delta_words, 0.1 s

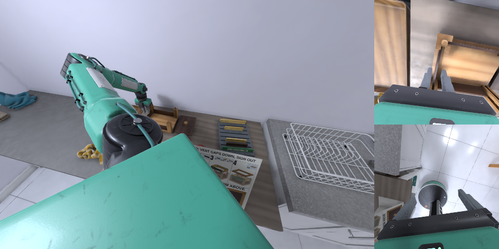R 495 458 -161, 0 100 0, 21 0 -98, 110. L -316 657 720, -1 100 0, 97 1 -25, 24. Base. Head 58 48. Camera 751, 0 75 67, 100 0 0

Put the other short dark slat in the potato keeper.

R right 0 tipaway 0 L right 4 up 43 near 2 tipaway 0 B500500500 E499500
